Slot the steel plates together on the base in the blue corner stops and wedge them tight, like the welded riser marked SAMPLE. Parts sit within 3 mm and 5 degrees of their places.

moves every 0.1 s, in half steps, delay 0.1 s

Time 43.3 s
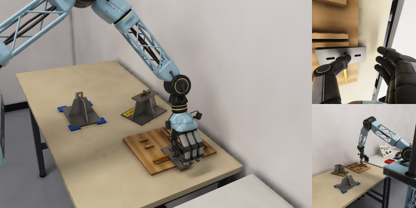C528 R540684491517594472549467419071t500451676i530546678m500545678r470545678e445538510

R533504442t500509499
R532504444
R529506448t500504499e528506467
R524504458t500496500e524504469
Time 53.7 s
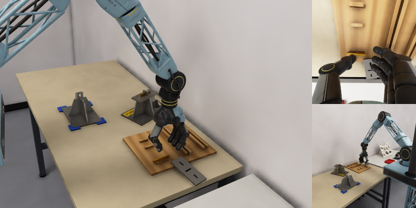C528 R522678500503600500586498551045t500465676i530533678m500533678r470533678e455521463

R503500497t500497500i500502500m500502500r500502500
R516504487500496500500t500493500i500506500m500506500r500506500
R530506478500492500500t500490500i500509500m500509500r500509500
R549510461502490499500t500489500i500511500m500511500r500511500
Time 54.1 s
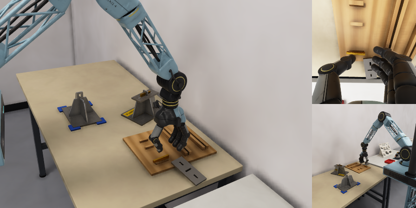C528 R523678499503600500586498552049t500463676i530535678m500535678r470535678e456521462

R562514450503488501500t500491500
R569516445503484501500r500505500
R566518448502484499500
R551522461502488499500
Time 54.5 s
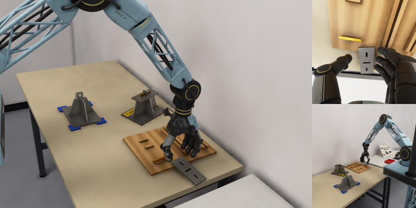C528 R536681490502600501580498560070t500452676i530546678m500545678r470545678e463528454

R534524472500494500500
R518520486
R506510498499498498500
R500504500
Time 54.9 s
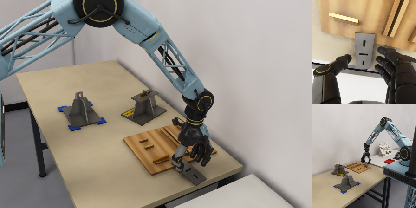C528 R544685484501600502577498564071t500451676i530546678m500546678r470546678e468535449

hold
hold
hold
hold
hold
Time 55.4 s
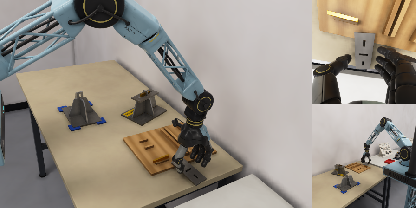C528 R544686484502600501576497565071t500451676i530546678m500546678r470546678e468535449

hold
R500508500
R500518500
R502526499
R501524497
R499520498
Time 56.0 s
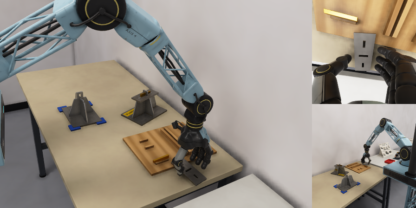C528 R544689484502600501576497565071t500451676i530546678m500546678r470546678e470537449

R498514501t500502500i500498500m500498500r500498500
R498508501t500505500i500495500m500495500r500495500
R500504500t500509500i500492500m500491500r500491500
Rt500511500i500489500m500489500r500489500
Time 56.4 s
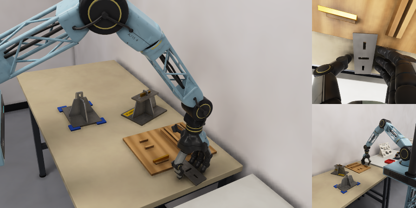C528 R544692483502600501576498565069t500452676i530545678m500544678r470544678e471539450

R501502502502500499500t500502500i500499500m500499500r500499500
Rt500506499i500498499m500498499r500498499
Rt500509498i500497499m500497499r500497499
R500502500t500511498i500495499m500495499r500495499
